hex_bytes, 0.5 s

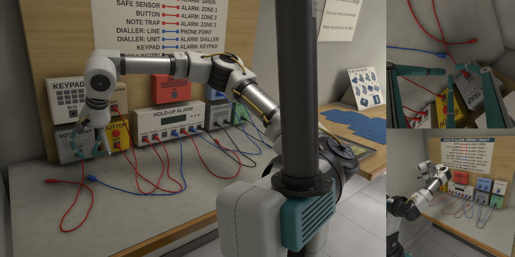R -307 418 736, -27 94 23, -71 -35 61, 26, tips 0 -19 167, 17 10 199, -17 10 199. Base. Camera 495, 2 39 92, 100 -5 0

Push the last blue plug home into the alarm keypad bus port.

8087357C18038546EAD93800800800800800800800800800800800800
